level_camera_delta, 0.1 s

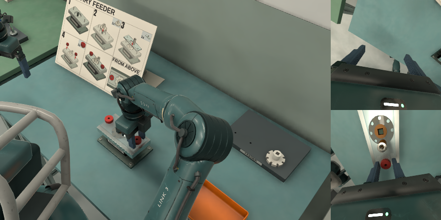R -82 787 600, 0 100 0, 60 0 80, 34. L -494 695 812, 0 100 0, 94 0 -35, 110. Base. Camera 874, 0 74 67, 100 0 0

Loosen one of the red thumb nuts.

R500500500500505500500 L500500500 B500500500
